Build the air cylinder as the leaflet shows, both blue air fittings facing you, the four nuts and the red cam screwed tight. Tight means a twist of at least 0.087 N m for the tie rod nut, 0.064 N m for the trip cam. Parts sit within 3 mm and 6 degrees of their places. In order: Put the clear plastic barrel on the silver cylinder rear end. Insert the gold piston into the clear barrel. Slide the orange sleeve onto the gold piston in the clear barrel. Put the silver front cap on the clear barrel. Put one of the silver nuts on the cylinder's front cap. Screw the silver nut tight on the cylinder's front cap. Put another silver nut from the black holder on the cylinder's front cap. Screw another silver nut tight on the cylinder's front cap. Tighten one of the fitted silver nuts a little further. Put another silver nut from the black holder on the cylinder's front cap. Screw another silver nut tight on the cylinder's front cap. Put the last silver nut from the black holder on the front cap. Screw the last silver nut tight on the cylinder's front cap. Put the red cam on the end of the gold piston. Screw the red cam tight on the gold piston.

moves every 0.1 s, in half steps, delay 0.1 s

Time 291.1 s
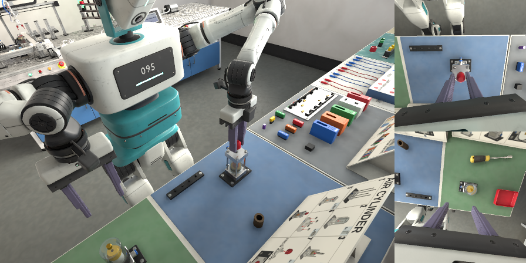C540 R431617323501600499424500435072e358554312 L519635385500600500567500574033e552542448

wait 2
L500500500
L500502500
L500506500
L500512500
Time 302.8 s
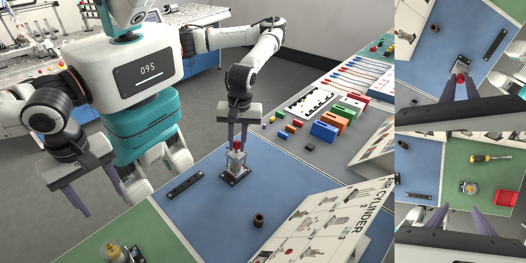C540 R431617323501600499424500435072e358553312 L521637382500600500402500520025e558565450

L502500499500500500535
hold
hold
hold
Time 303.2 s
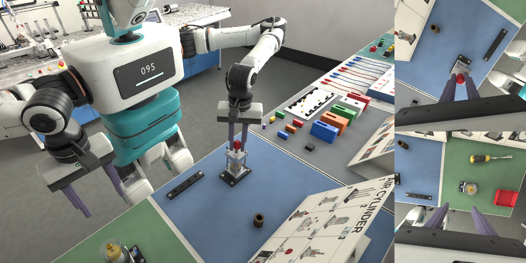C540 R431617323501600499424500435072e358554312 L521637382500600500402500520031e558565450

hold
L500502500
hold
L500498503
L498492504503500500500
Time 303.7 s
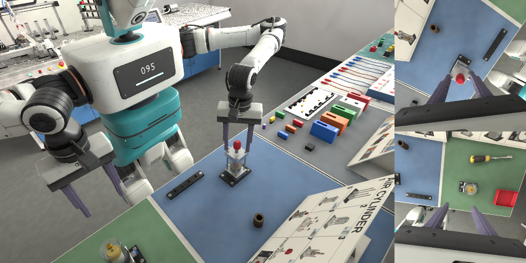C540 R431617323501600499424500435072e358553312 L521637382500600500402500521060e558565450

L499468506
L505442506
L521442519
L537460534
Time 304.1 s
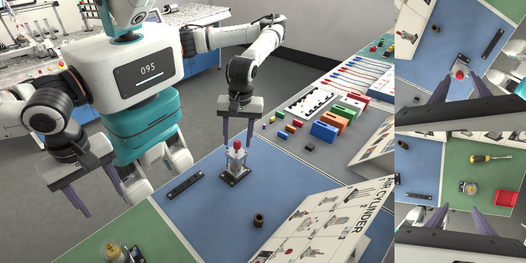C540 R431617323501600499424500435072e358553312 L522630383500600501402500521060e558562451

L549474545
L556480550
L545486543
L527490530
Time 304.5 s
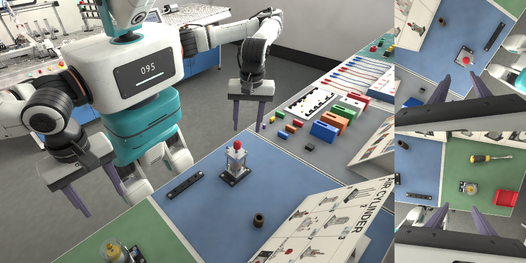C540 R431617323501600499424500435072e358554312 L532623392500600501402500521060e559561464

L512496516e498492520
Le498492504
hold
hold
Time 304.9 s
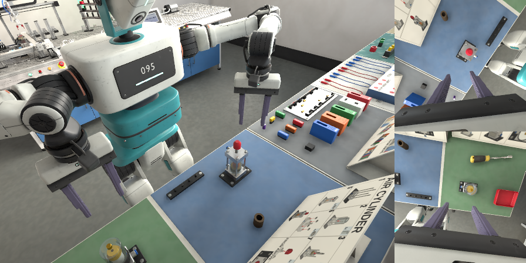C540 R431617323501600499424500435072e358554312 L535622397500600501402499521060e558560470

hold
hold
hold
hold
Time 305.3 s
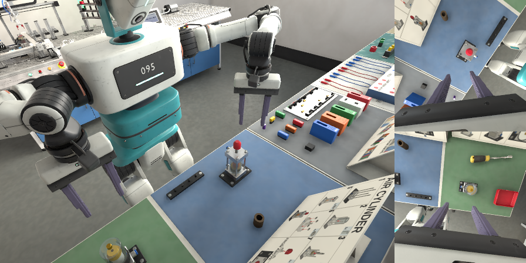C540 R431617323501600499424500435072e358554312 L535622397500600501402500521060e558560469

L500500500
hold
hold
hold
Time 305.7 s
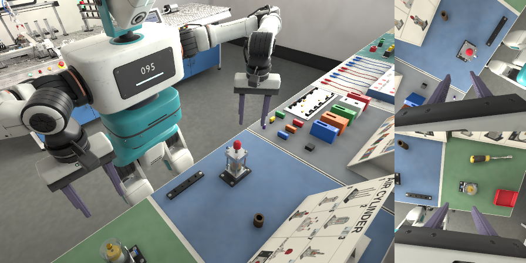C540 R431617323501600499424500435072e358554312 L535622397500600501402500521060e558560469

done
